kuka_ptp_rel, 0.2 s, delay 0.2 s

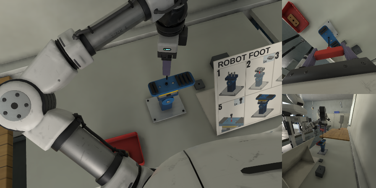R joints -29 115 67 114 -122 -99 -140, 547 -227 299, 0 0 -100, 72 -69 0, 75. Torso joints 605. Base. Camera 246 33 785, 45 -23 -86, -57 -82 -8

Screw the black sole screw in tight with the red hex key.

PTP_REL {A1 0.01, A2 -0.71, A3 0.78, A4 0.93, A5 0.86, A6 0.70, A7 -0.01}
GRIP(65.7)
